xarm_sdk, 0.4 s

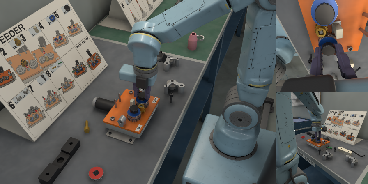R 338 147 85, 0 0 -100, 100 7 0, 25. Camera 63 773 698, 33 -68 -66, -91 -41 -3
arm.set_servo_cartesian([337.7, 146.8, 85.1, 179.8, -0.1, 94.1])
arm.set_gripper_position(292)

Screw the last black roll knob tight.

arm.set_servo_cartesian([340.2, 154.7, 85.0, 180.2, -0.3, 50.7])
arm.set_gripper_position(177)
